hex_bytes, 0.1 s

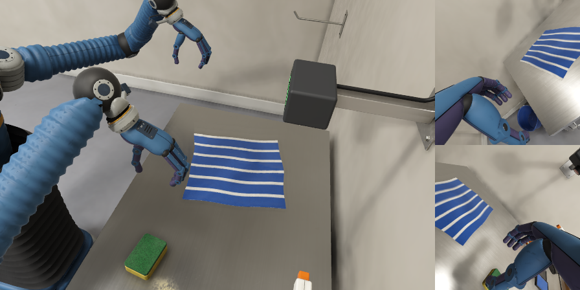R -115 550 509, -2 100 0, 98 2 -20, 74, tips 15 -3 142, 23 86 142, 6 86 142, -10 86 137. L -78 557 1062, -2 100 0, -98 -2 20, 75, tips 15 4 142, 23 -86 142, 6 -86 142, -10 -86 137. Camera 747, 3 67 74, 100 -5 0

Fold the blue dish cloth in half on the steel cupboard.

89082C8517FC7F07E17517FF8227FC8007C98008007DC8008007CF8008D37AB8367FF8047D774A7FF7D280680082E80080082B800800824800
